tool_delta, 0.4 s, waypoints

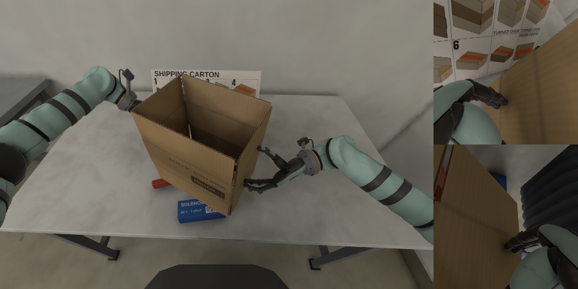R 95 394 257, -95 -23 21, -31 74 -61, 81, tips 12 -8 103, 17 84 106, 3 90 105. L -155 395 401, 67 32 -67, -33 -68 -65, 81, tips 12 9 103, 18 -83 106, 4 -89 106. Base. Head 0 45. Camera 620, 0 77 64, 100 0 0

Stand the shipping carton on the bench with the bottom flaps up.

R500499506501500500487t505502501i502490502m500501500 L502500506500500501487t504497500i502508501m500500500 B500505500
